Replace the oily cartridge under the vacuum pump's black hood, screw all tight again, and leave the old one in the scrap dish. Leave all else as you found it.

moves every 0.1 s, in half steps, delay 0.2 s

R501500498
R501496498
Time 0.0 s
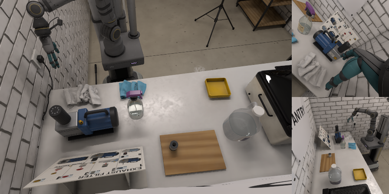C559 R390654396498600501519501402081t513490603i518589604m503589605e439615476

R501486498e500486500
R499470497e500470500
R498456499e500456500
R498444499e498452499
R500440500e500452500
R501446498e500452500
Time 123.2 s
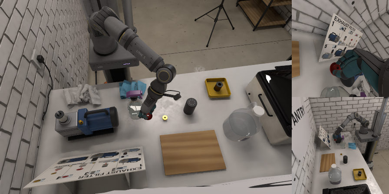C559 R497670328500600502423502436017t512523604i518552606m503551605e461608400

R361466489499514502500
R354482505500508500500
R352492516
R352496520
R354498524
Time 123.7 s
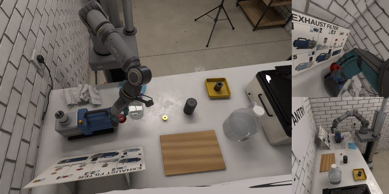C559 R468659322500600502414501449017t512523604i518552606m503551605e448600402

R354500524e447462552
R356500525
R358502526
R358502526
R356504525
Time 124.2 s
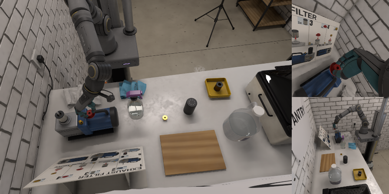C559 R435659327501600502414501449017t512523604i518552606m503551605e434590414

R357506523
R373504519
R399502515
R434500510
R467500504
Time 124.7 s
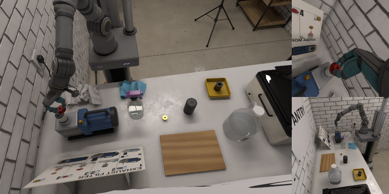C559 R403660333501600502414501449017t512523604i518552606m503551605e428586422

hold
hold
hold
hold
hold
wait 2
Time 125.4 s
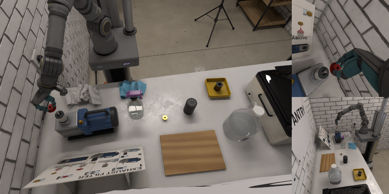C559 R395660334500600502414501449017t512523604i518552606m503551605e426586423

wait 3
R508516498496500500500
R515530495492500498500
R515538495490500497500
R509534496
R504522500
hold
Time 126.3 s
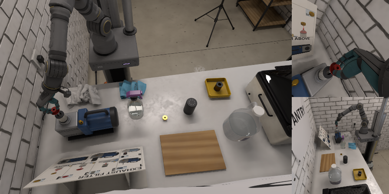C559 R397665334501600497414500449016t512523604i518552606m503551605e427586422

R500502500
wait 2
R498502499
R498504499
R497506501
R500508500
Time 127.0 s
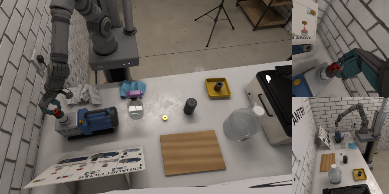C559 R397667334502600497414500449016t512523604i518552606m503551605e427587421

R500506500
hold
hold
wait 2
R500508500
R499516502t502514496i499489496m501497499
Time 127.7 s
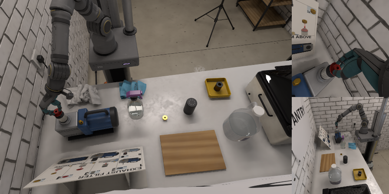C559 R397669334502600497414500449016t512523604i518552606m503551605e426587421

R498526499
R498528499e488508489
R498522499
Rt502510498i500492498m500497499
R500502500500498500500t500504499i500497499m500499499
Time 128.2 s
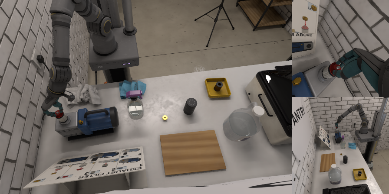C559 R397673334502600497414500449017t513523604i518552606m504552605e426588419

R500500500t500499500i500501500m500501500
Ri499501500m500502500
Rt500498500i500502500m500502500
Rt500498500i500502500m500503500
R500500500t500494500i500507499m500507500
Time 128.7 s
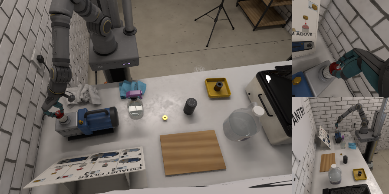C559 R397673334502600497414500449020t513521605i518554606m503553605e425588419

Rt500489500i500515499m500512500
Rt500492500i500515499m500512500
Rt500496500i500508500
Ri500501500m500503500
R500494500
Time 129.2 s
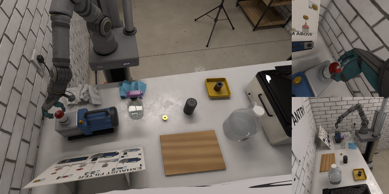C559 R397674334502600497414500449042t513512605i518568605m503565605e425588419

R501472498i500498500
R506448497t500499500i500501500m500501500
R532438493i500501500
R563446490
R601468482t500499500
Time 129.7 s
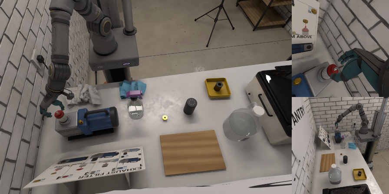C559 R398668334502600497414500449043t513512605i518568605m503567605e426587421

R622488476502500501500
R636498473
R641500473
R642502474
R643506477503500499500
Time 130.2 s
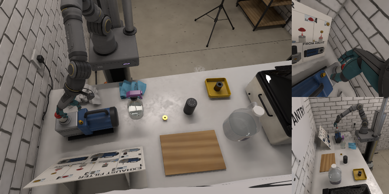C559 R422662329501600497414500449045t513511605i518568605m503568605e431587419

R640508477e535536444
R638510478e540542442
R637512480500498500500e549546447
R636514484500494500500e559550453
R634522492500488500500e562550462
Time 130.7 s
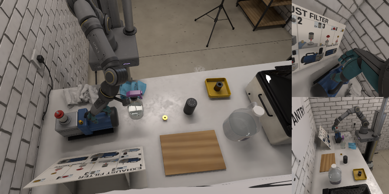C559 R455664323501600499414500449045t513511605i518568605m503568605e439594407

R630534499500480500500
R624548509500470500500
R618560520500462500500
R607574534500452500500
R597586547502446501500
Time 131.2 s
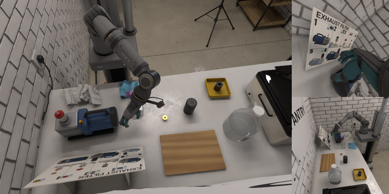C559 R485671322500600500422500437045t513511605i518568605m503568605e453605399

R585596556503440499500e514510499
R576602560501438498500e511510497
R568604562501436498500
R567602564500434500500
R564600565500434500500
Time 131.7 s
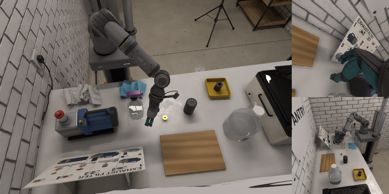C559 R506692333499600501457500410045t513511605i518568605m503568605e459609399

R562596564500438500500
R551582555503448499500
R539562541503462499500
R519534523501478498500
hold
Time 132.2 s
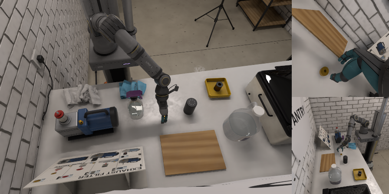C559 R521714346498600501503501400045t513511605i518568605m503568605e466614398

hold
R498498499500500500500
hold
hold
hold
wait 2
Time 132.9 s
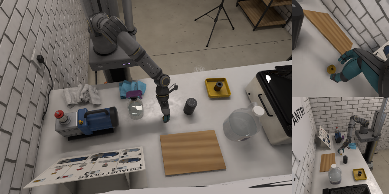C559 R523717348498600501509501400045t513511605i518568605m503568605e467616398

R497498498
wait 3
R500516500t500503500i500497500m500498500
R502532501t500504500i500498500m500499500
R502542501t500508499i500495500m500498500e509532489
R500540500t500504500m500496500
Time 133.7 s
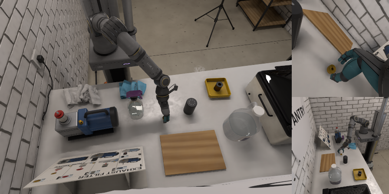C559 R523718348498600501509501400043t513512605i518567605m503567605e467617397

R498526499t500504500i500495500m500495500
Rt500503500i500495500m500495500
R498500499498498499500t500504500m500495500
Rt500504500i500496500m500496500
Ri500496500m500496500
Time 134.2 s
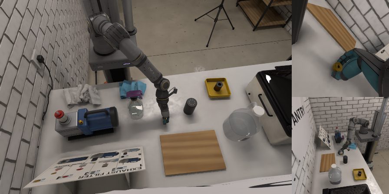C559 R523725348498600501509501400030t513518604i518561605m503562605e469622396

Rt500504500i500496500m500496500
Rt500499500i500500501m500496500
Ri500501500m500496500
Rm500495500
Rt500505499i500496499m500499500
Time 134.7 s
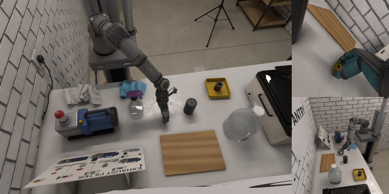C559 R524725348499600500510500401024t513520605i518558606m503556605e469622396

Rt500510498i500493498m500499499
R499500502t500509498i500494499m500500499
Rm500499499
Rt501508498i500494499m500498499
Rt501509498i499493498m500497499
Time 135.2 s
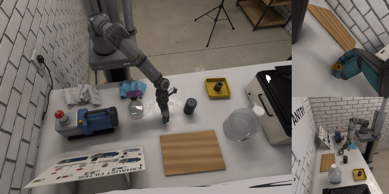C559 R524725348499600500510500401022t512521604i518557605m503555605e469622396

hold
hold
R498480499
R498458499
R495420497
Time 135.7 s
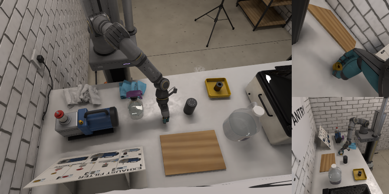C559 R524725348499600500510501401021t512522604i517556605m503555605e469622396

R488392493
R474372485
R459368479t502511498i500492498
R446370473t502513497i500491498m500497499e431426532
R439372469502500501500m500496499
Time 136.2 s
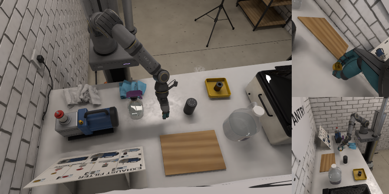C559 R521704347499600500510500401021t512522604i517556605m503555605e463610400

R436374470
R436374470
R435374472
R433374473
R430376473500498500500
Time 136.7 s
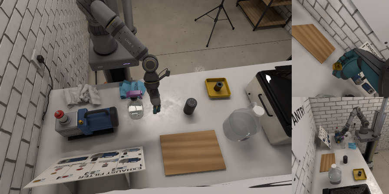C559 R508675340499600500510501401021t513522604i518556605m503554605e448594409

R427382474500494500500e453472545
R416392474500488500500
R399406474502480501500
R384424477502472501500
R371440479502462501500
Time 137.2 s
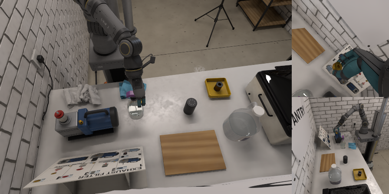C559 R491649335499600500515500401021t513522604i518556605m503554605e437586420

R363466485500454500500e422504522
R360486490500450500500e398518508
R357502496501446498500
R355510495501444498500
R354516496501442498500
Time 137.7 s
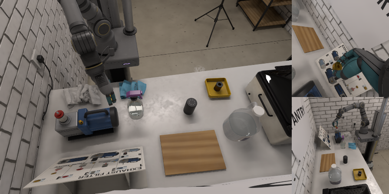C559 R462639331498600500546501411021t513522604i518556605m503554605e422585428

R354520496500442500500
R354520501500442500500
R353522503502442501500
R353526503502440501500
R359534499502440501500
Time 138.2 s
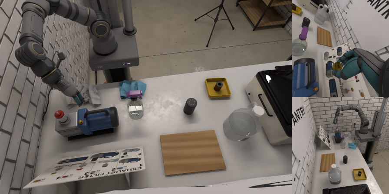C559 R430642332499600499580500440021t513522604i518556605m503554605e397600424

R375560497502436501500t500513497i500490497m501497499
R401584496502434501500
R439590497503444502500
R472578500503460502500
R492548502502478504500
